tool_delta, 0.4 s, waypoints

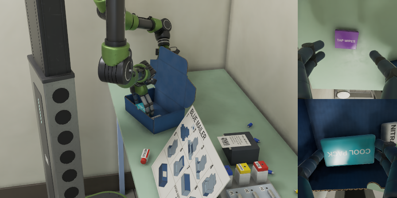R -28 999 1725, 12 99 10, 54 2 -84, 94, tips 0 -53 145, 12 57 147, -12 57 147. L 69 966 2021, -5 100 -4, 20 -3 -98, 86, tips 0 52 145, 12 -51 147, -12 -51 147. Base. Camera 1043, 0 48 87, 100 0 0

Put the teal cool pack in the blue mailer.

R497501519500500500485t500508501i500493501m500493501 L500500500500500500501t500501500i500499500m500499500 B500500500
